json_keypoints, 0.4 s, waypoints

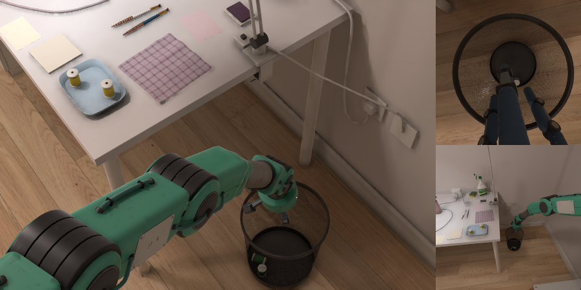R 900 310 338, 25 9 -96, 51 -86 5, 56. Camera 260 -330 1935, 32 48 -82, 80 -59 -3
{"arm": {"points": [869.8, 299.7, 453.6, 880.6, 342.8, 335.9, 919.2, 277.8, 339.9]}}

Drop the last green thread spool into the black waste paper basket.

{"arm": {"points": [881.3, 302.9, 534.7, 870.8, 358.3, 414.6, 928.5, 260.9, 418.0]}}
